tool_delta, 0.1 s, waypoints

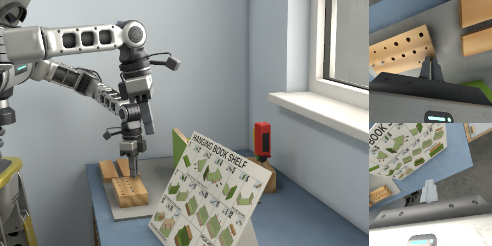R -84 263 1126, 17 98 0, 1 0 -100, 0. L -186 548 1692, 1 100 0, 28 0 96, 6. Base. Camera 613, -1 22 98, 100 3 0

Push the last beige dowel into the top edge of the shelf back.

R500500499 L494508457500500501494 B500500500
